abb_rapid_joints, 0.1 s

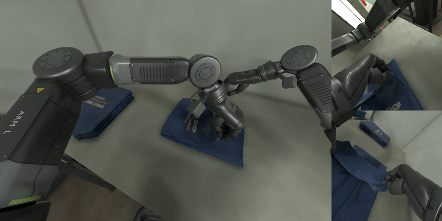R joints 78 48 -43 86 100 -82 -37, 561 -223 137, 5 14 -99, 35 93 15, 0, tips 14 57 117, 22 53 125, 2 58 126, -12 49 121, -28 52 109. L joints 113 8 -91 95 120 -56 -29, 364 -148 138, 0 0 -100, 35 94 0, 0, tips 14 -51 119, 21 -59 126, 3 -55 124, -13 -50 122, -27 -53 110. Torso joints 182. Base. Head 5 38. Camera 162 6 462, 67 7 -74, 9 -100 -2
T_ROB_R: MoveAbsJ [77.6,48.0,-43.4,85.6,100.5,-81.6,-37.3], vmax, fine, tool0;
T_ROB_R: g_MoveTo 0.0;
T_ROB_R: Set_thumb [13.8,57.2,116.9];
T_ROB_R: Set_index [22.2,52.9,124.7];
T_ROB_R: Set_middle [2.0,58.0,125.8];
T_ROB_R: Set_ring [-12.3,49.5,121.3];
T_ROB_R: Set_little [-27.7,52.3,109.4];
T_ROB_L: MoveAbsJ [113.0,7.8,-90.8,94.6,120.5,-56.3,-29.1], vmax, fine, tool0;
T_ROB_L: g_MoveTo 0.0;
T_ROB_L: Set_thumb [14.3,-50.8,119.4];
T_ROB_L: Set_index [21.0,-58.9,125.9];
T_ROB_L: Set_middle [3.0,-54.8,124.3];
T_ROB_L: Set_ring [-12.8,-50.3,121.7];
T_ROB_L: Set_little [-27.5,-53.0,109.7];
Set_torso [181.7];
Set_base [0.0,0.0,0.0];
Set_head [5.1,38.0];

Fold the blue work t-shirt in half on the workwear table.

T_ROB_R: MoveAbsJ [74.6,50.5,-42.7,86.5,101.2,-80.9,-39.8], vmax, fine, tool0;
T_ROB_R: Set_thumb [21.0,79.6,100.6];
T_ROB_R: Set_index [19.6,32.2,113.0];
T_ROB_R: Set_middle [4.7,43.0,118.3];
T_ROB_R: Set_ring [-12.3,50.3,121.1];
T_ROB_R: Set_little [-27.7,52.9,108.7];
T_ROB_L: MoveAbsJ [111.7,5.0,-92.1,93.9,118.3,-53.9,-27.6], vmax, fine, tool0;
T_ROB_L: Set_thumb [21.3,-79.5,100.0];
T_ROB_L: Set_index [19.6,-32.3,113.4];
T_ROB_L: Set_middle [4.6,-43.9,119.2];
T_ROB_L: Set_ring [-12.8,-50.2,121.7];
T_ROB_L: Set_little [-27.4,-52.9,109.7];
